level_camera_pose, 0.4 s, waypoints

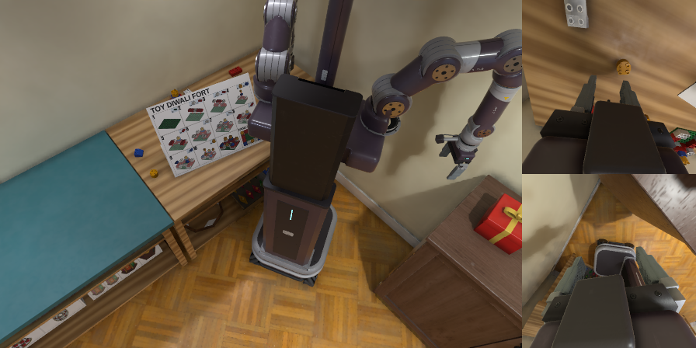R 702 1017 712, 0 100 0, -3 0 -100, 94. L 104 1068 1241, -1 100 0, -65 -1 -76, 45. Base. Camera 1148, 0 83 55, 100 0 0
R676754428500600500497500400094 L526767560499600500435499424045 B500500500

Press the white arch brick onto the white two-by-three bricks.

L560775555500600500442500419045
